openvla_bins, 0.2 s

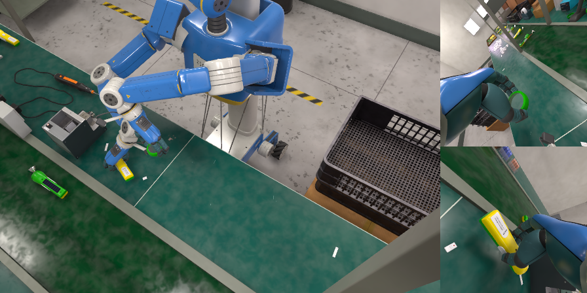R -397 68 1366, -10 34 94, -80 53 -28, 31, tips 15 22 124, 21 68 125, 4 69 125. L -216 5 1128, 5 51 86, -81 -48 33, 45, tips 16 -16 125, 21 -75 126, 4 -76 125. Base. Camera 2023, -5 -51 -86

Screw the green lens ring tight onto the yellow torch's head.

131 137 142 149 110 130 43 128 128 128 128 128 128 128 128 128 128 128 128 128 128 128 80 128 128 128 128 128 128 128 128 128 128 128 128
